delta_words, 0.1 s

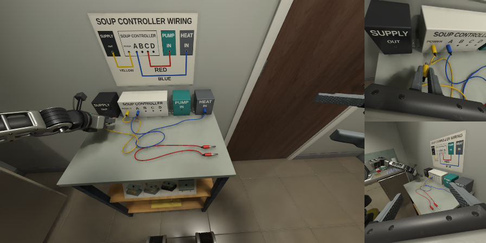R 299 160 183, -89 14 43, 43 -3 90, 110. L -333 391 406, 19 68 71, 97 0 -26, 12. Base. Camera 1306, 0 70 71, 100 0 0

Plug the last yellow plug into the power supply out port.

R right 0 L left 47 down 6 away 18 ccw 8 close 12 B500500500
